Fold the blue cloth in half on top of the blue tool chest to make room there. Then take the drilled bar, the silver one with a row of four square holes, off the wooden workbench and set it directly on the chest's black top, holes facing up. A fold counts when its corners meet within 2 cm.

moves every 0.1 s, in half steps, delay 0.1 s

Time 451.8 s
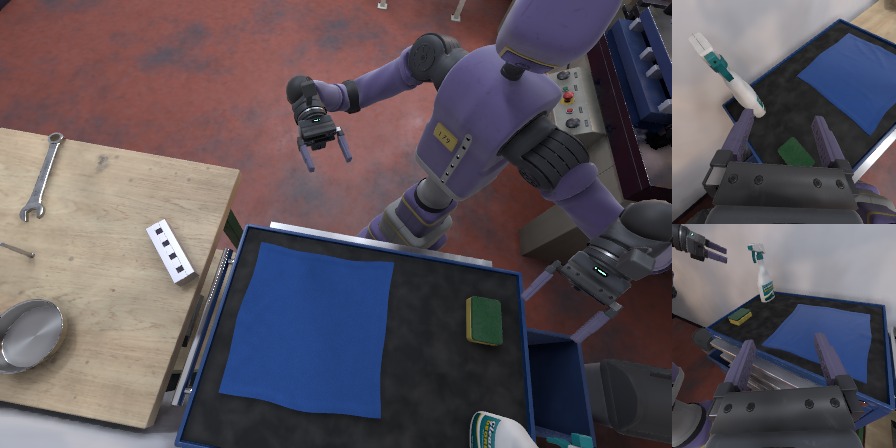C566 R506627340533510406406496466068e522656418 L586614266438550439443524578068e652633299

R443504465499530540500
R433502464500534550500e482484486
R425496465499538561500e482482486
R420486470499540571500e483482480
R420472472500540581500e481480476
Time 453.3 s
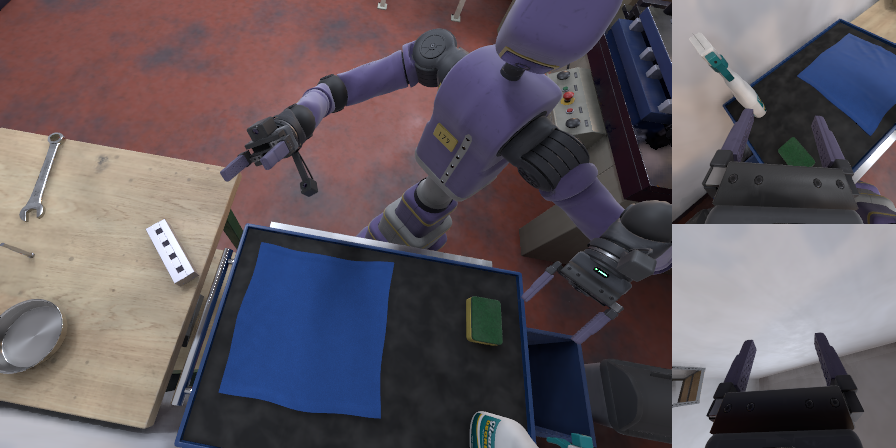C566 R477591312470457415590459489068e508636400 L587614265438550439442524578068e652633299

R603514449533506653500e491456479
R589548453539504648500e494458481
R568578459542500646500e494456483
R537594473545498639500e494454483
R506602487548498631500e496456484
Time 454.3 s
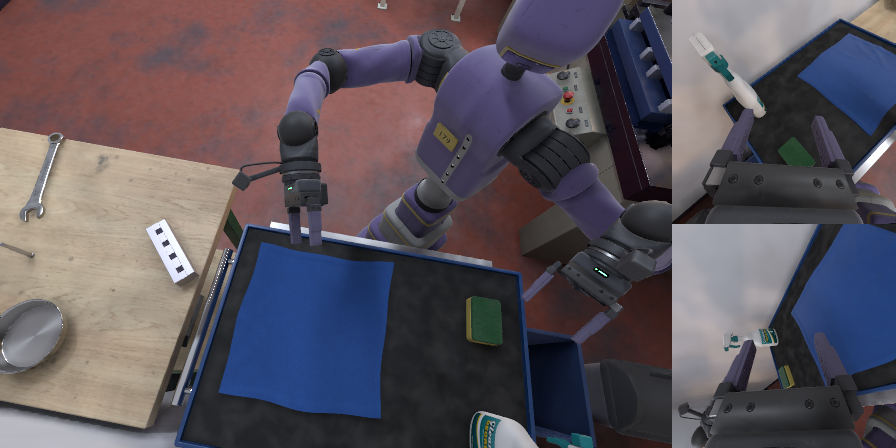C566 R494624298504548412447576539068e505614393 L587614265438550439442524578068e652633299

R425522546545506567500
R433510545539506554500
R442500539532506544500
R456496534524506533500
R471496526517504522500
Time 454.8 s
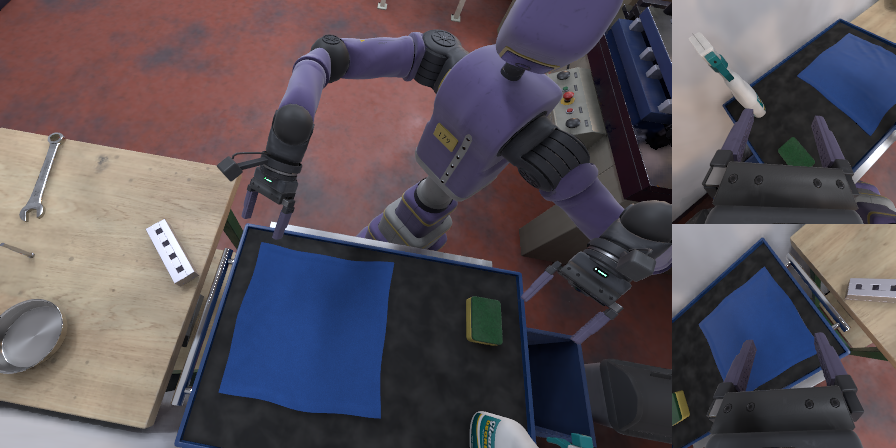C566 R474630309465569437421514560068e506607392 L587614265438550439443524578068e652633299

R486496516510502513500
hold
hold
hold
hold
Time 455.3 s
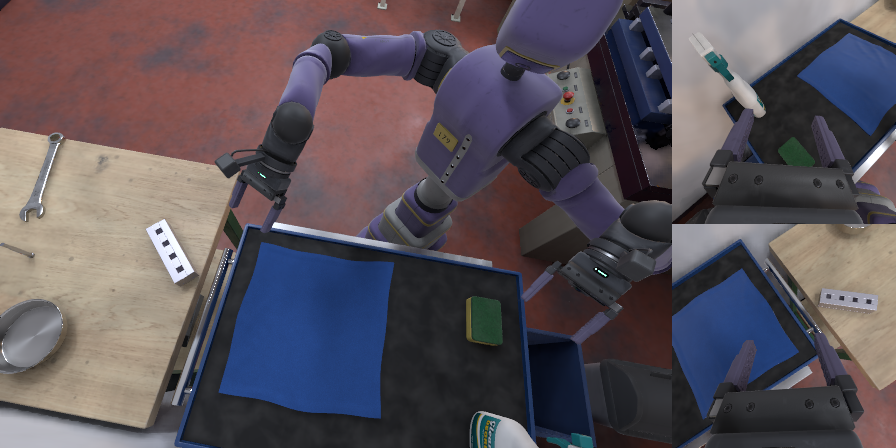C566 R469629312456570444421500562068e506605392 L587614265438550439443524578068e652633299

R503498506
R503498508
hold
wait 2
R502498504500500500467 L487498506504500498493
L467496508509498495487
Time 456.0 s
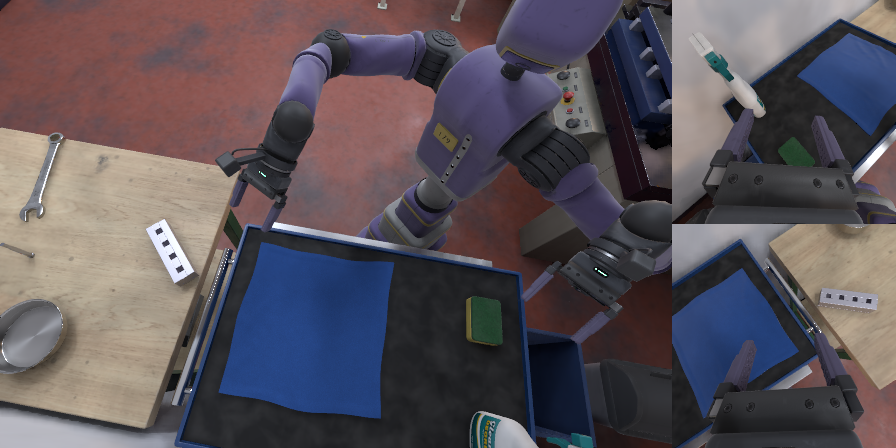C566 R470629312456570443421500562068e506605393 L587614265438550439443524578068e652633299

L439496516515498492500
L419498526519498492487
L410504539521498491500
L414510551521498491494
L419518562519498490500
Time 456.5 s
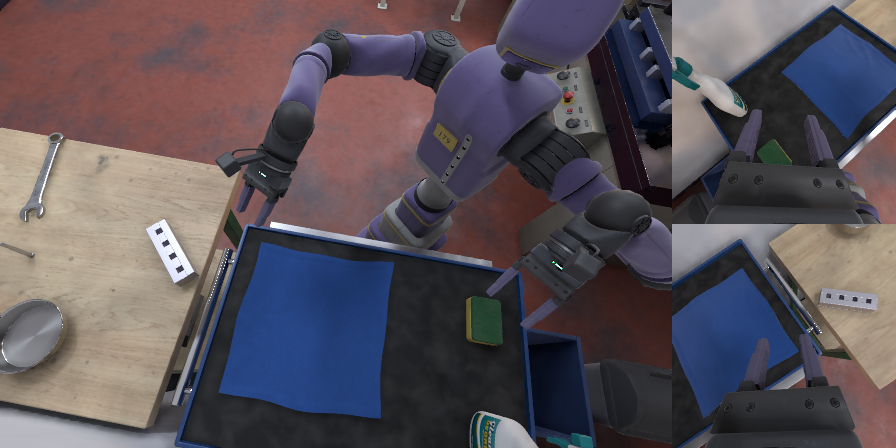C566 R470629312456570444421500562035e506605393 L569615270444563446442517580050e643613288

R502498504 L422522570519498492494
L429528577521498491500e410436487
L437534580521498491497
L448538583521500491500
R503498506 L459538580521500491500
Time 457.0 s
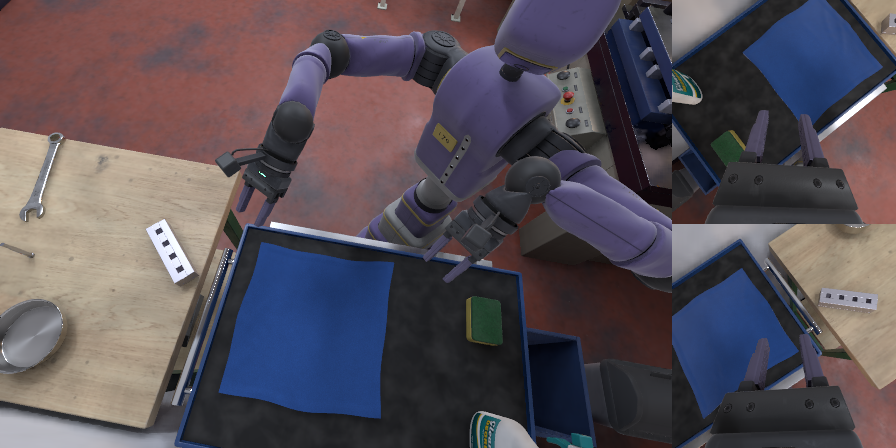C566 R469629312456570444421500562035e506606393 L548622288452577458441507580035e620593283

R503498506 L473530562515500494500
L485522542512500497500
R502498502 L495510523
L501502510
hold
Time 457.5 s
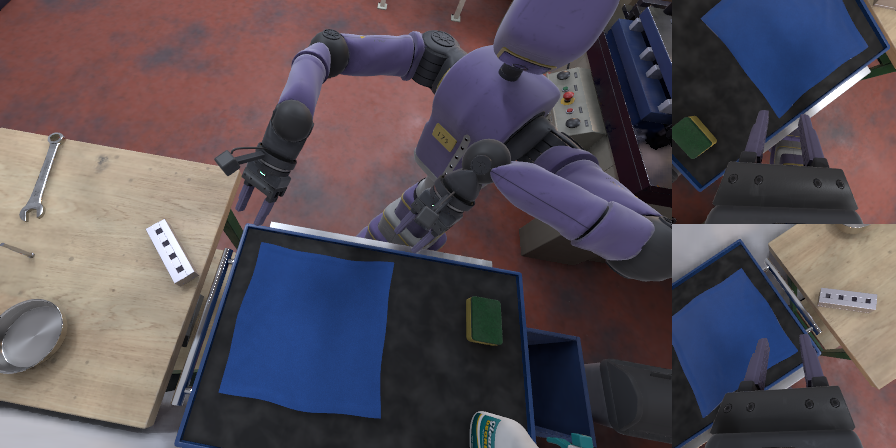C566 R469629312456570444421500562035e506605393 L541630302457584467440501580035e607587285

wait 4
L502498504
hold
hold
hold
R502502504e499516492 L502502504
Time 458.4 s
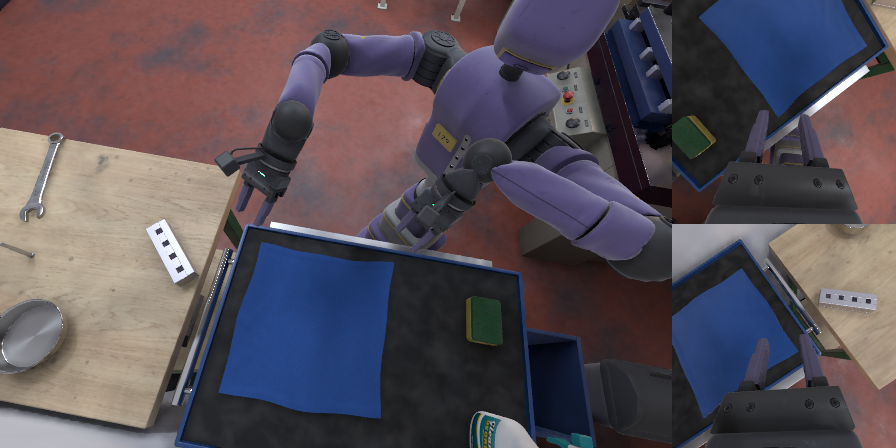C566 R469629312456570444421500562035e506605393 L541630302457584468441500581035e607587285

R502512504e499528492 L502514504e499498506
R502528504500502500500e497538492 L502526504e504498514
R502538502e497548492 L502536502e504504518
R502546502e497554492 L502544502e500510516
R502546504e495552495 L502546502e496518513
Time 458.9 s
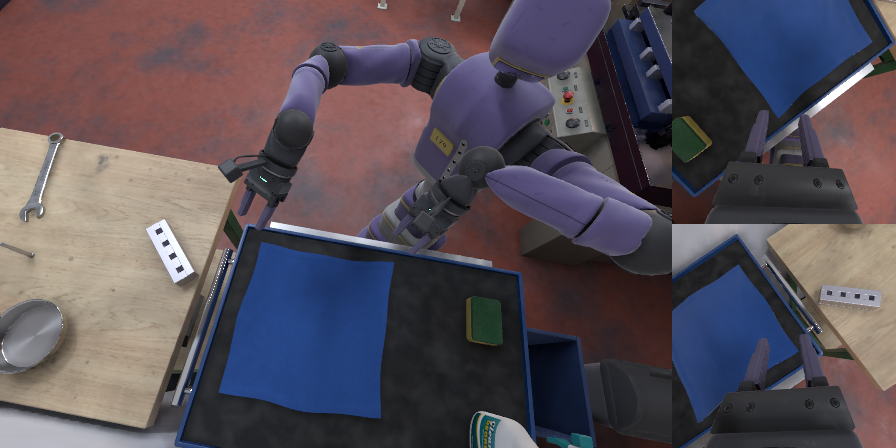C566 R469635312455570444422500562035e505613392 L541635303457584468441500581035e608587287

R502540504e497548494 L502540504e495522511
R502538502e497546494 L502536504e495524509
R502536502e497544492 L502534502e495524507
R502532504e497542494 L502534502e495524507
R502532504e497540494 L502532502e495526507
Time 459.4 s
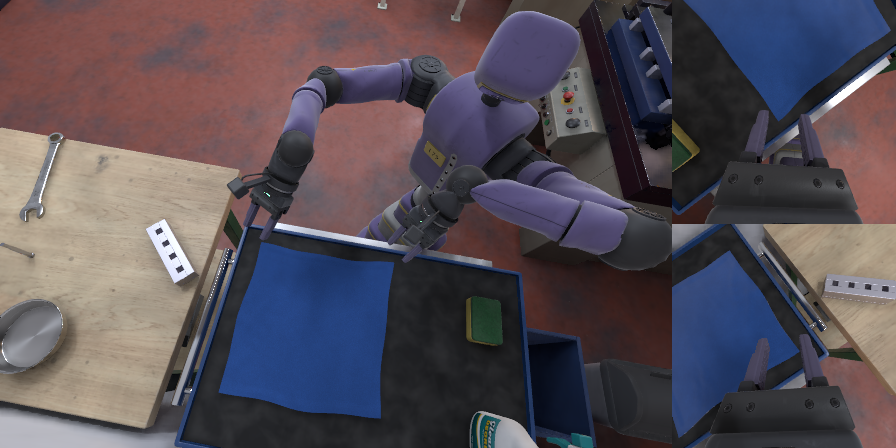C566 R469647312455570444422500562035e504626392 L541647303457584468441500581035e609593290

R502536502e497542494 L500534502e495526507
R502538502e497546494 L502538502e493528507
R502534502e497544494 L502534502e495528507
R502532504e497542494 L502532502e495528507
R502534504e495544495 L502534504e495528507
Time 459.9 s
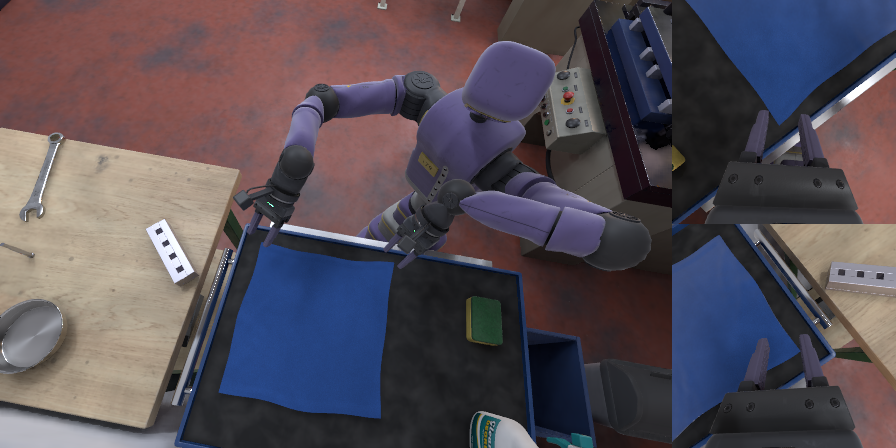C566 R469657312455570444422500562035e503638392 L541657302457584468441500581035e609600292

R502536502e495546493 L502538504e493528509
R504534501e495548493 L502536502e495526511
R504528501e495544493 L502528502e499526512
R502514504e497532492 L502514504e502516514
Re499516492 Le497504510
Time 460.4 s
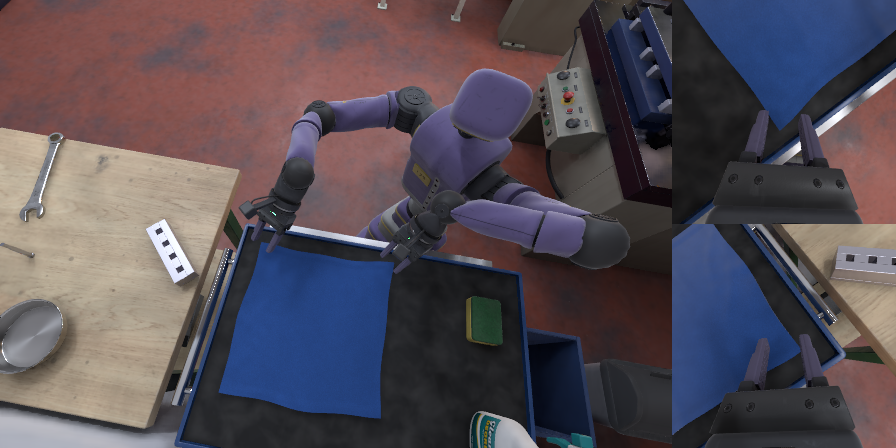C566 R469666312455570444422500562035e501650392 L541667303457584468441500581035e609607295

hold
hold
hold
hold
R504502501 L502502500
R506504501 L502504500
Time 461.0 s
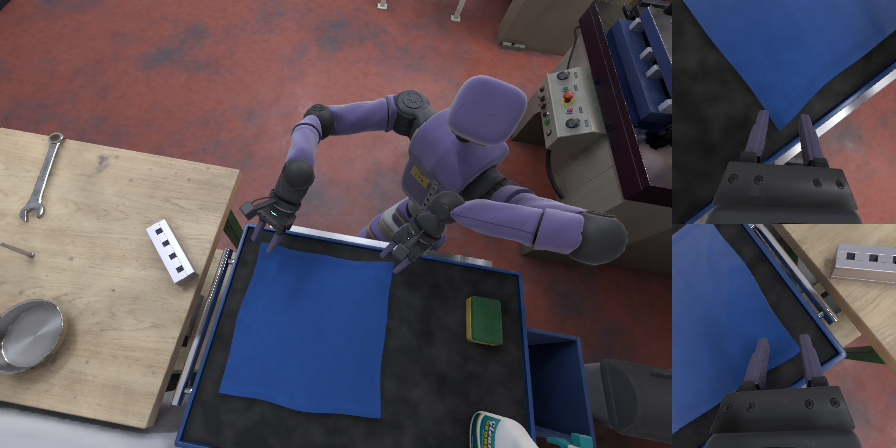C566 R469667312455570444422500562035e501652391 L541667303457584468441500581035e610607297

R506508501 L502508500
R506510503 L500510500e488510487
R506510503 L500510502e488514483
R506510501 L502510502e488512487
R506510501 L502508500e489510489
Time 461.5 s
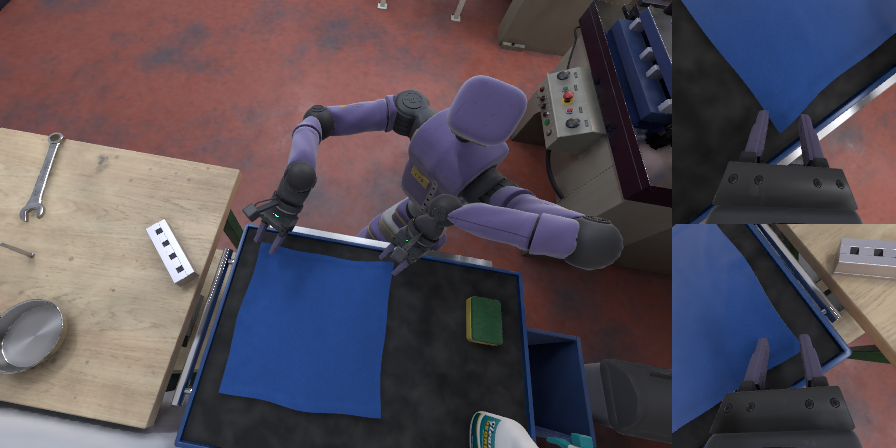C566 R470669312455570444422500562035e501653392 L541670302457584468441500581035e609609295

R504510501 L500508502e489510489
R502510502 L500510502e489510489
R502510502 L502510502e489510489
R502508502 L502510502e489510489
R502508502 L502510502e489512489
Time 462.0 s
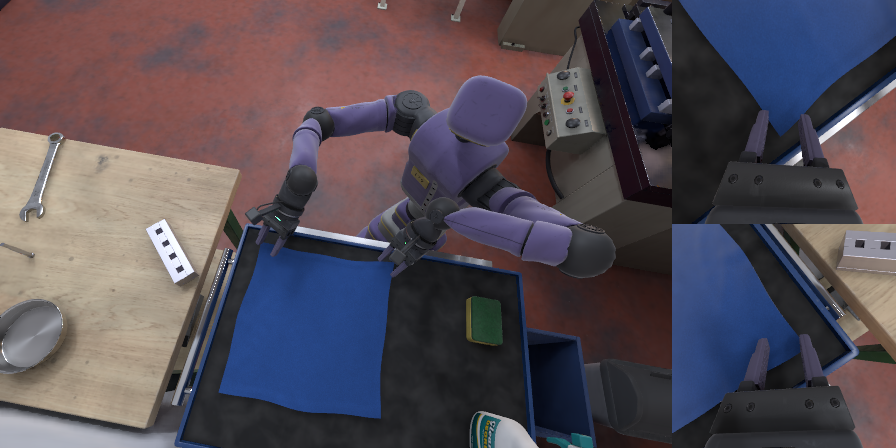C566 R471672312455570444422500562035e501655392 L541672302457584468441500581035e607611292

R502510502 L502508502e491512489
R502510504 L502510502e491512489
R502510504 L502510502e489512489
R502510502 L502510502e489514489
R502510502 L500510502
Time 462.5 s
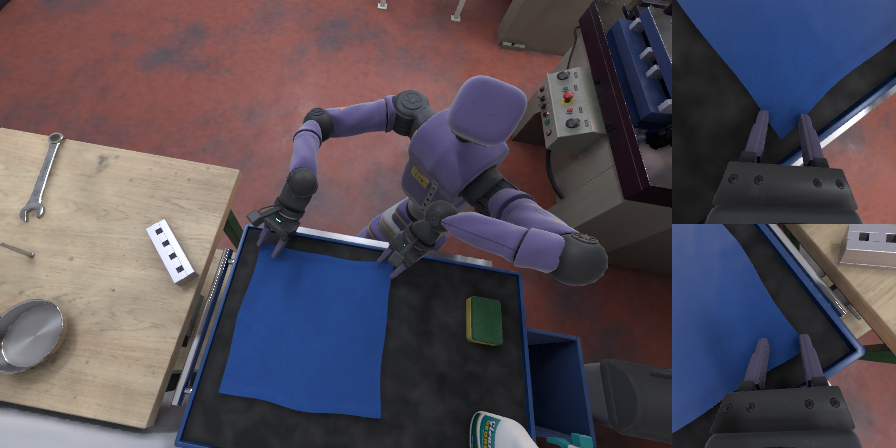C566 R471675312455570444422500562035e501656393 L541676302457584468441500581035e606614289

R502498502 L502498502
hold
L500500500
hold
hold
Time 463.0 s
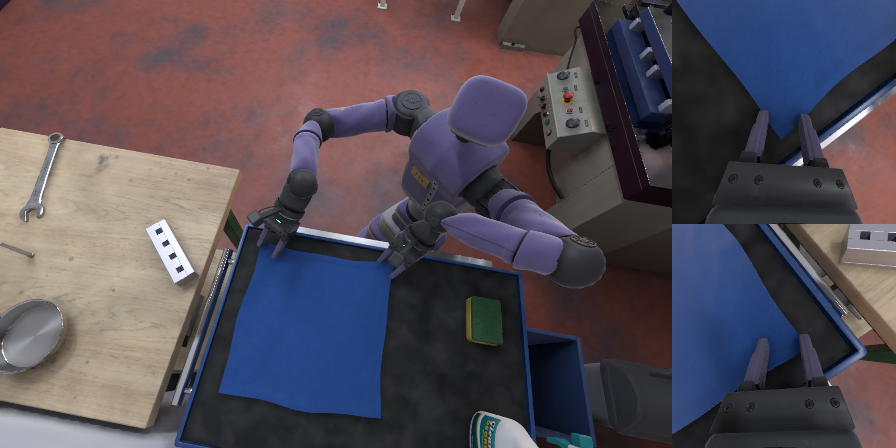C566 R471675312455570444422500562035e501656393 L541676302457584468441500581035e605615289

hold
hold
R502500502 L500502502
R502502502
R502504502 L502502502
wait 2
R502504502500500500490 L502502502502498500490
R502504500500500500490 L502504502502498500490
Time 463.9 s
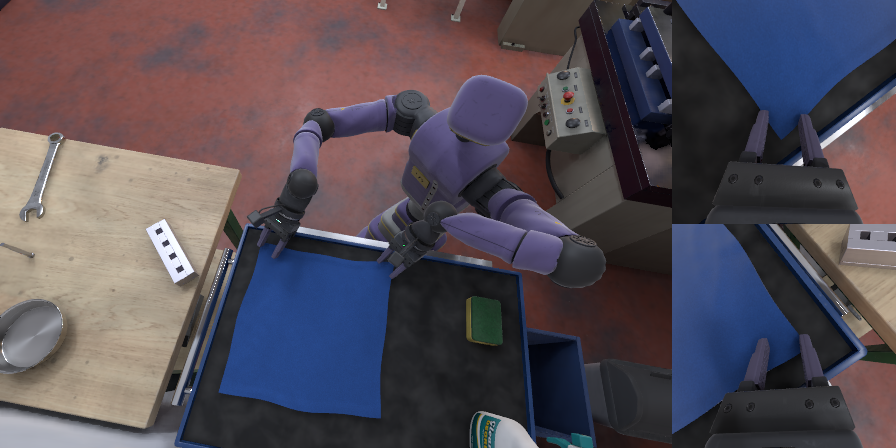C566 R471675312455569444422500562035e501656393 L541676302456584468441500580035e605615289

R506504499500500500490 L502504502500500500490
R506504499500500500493 L502502502
R506504497502500500490 L502502502500500500490
R506504497
R506504497500500498493 L502504502502500498492
